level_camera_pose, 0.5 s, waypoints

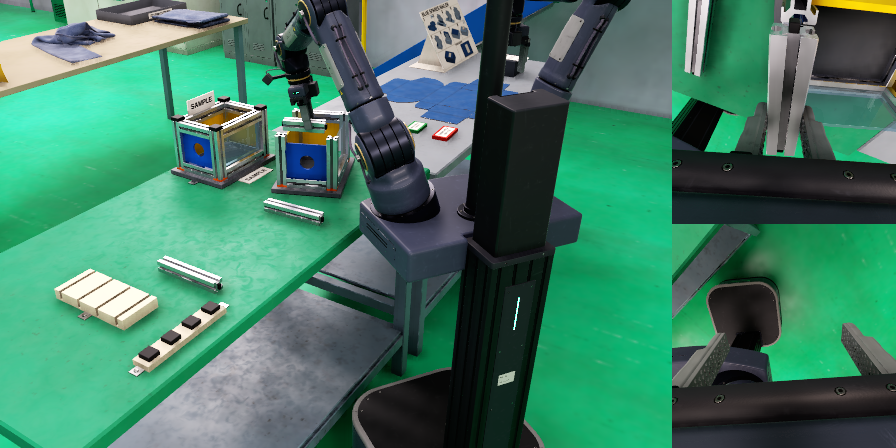R 464 537 1844, 0 100 0, 92 0 38, 110. L -76 670 1786, 20 98 -4, 18 0 98, 30. Base. Camera 888, 0 49 87, 100 0 0
R616634711500600500592500538110 L481668696520598496518500598030 B500500500

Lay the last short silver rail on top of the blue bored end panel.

L482670698521598496518500598020
